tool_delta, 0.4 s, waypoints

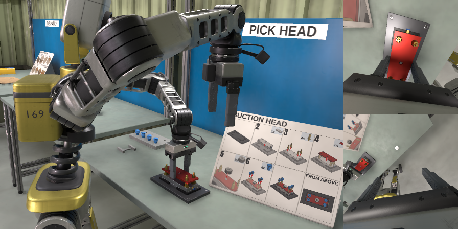R 119 186 684, 0 100 0, 19 0 -98, 110. L 46 503 1014, 0 100 0, -76 0 -65, 56. Base. Camera 563, 1 27 96, 100 -3 0

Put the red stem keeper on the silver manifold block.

R500500500 L500500509500500500490 B500500500
